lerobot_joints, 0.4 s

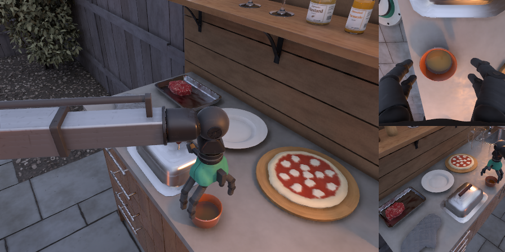R joints -15 161 178 0 -90 -30, 843 209 73, 0 0 -100, 71 71 0, 115, tips 19 -65 147, 18 65 146, -18 65 147, -18 -65 146. Torso joints 899. Camera 871 -267 656, -13 80 -59, 99 16 0
{"j1.pos": -14.7, "j2.pos": 160.7, "j3.pos": 178.5, "j4.pos": 0.2, "j5.pos": -89.8, "j6.pos": -30.3, "grip.pos": 91, "thumb_x.pos": 18.7, "thumb_y.pos": -65.4, "thumb_z.pos": 146.8, "index_x.pos": 18.4, "index_y.pos": 65.1, "index_z.pos": 146.2, "middle_x.pos": -18.4, "middle_y.pos": 65.0, "middle_z.pos": 146.8, "ring_x.pos": -18.4, "ring_y.pos": -64.6, "ring_z.pos": 146.3, "t1.pos": 899.3}

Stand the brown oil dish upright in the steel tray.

{"j1.pos": -14.3, "j2.pos": 158.8, "j3.pos": 176.5, "j4.pos": 0.0, "j5.pos": -90.0, "j6.pos": -30.6, "grip.pos": 91, "thumb_x.pos": 18.7, "thumb_y.pos": -65.4, "thumb_z.pos": 146.9, "index_x.pos": 18.4, "index_y.pos": 65.2, "index_z.pos": 146.2, "middle_x.pos": -18.4, "middle_y.pos": 65.1, "middle_z.pos": 146.8, "ring_x.pos": -18.4, "ring_y.pos": -64.7, "ring_z.pos": 146.3, "t1.pos": 899.3}
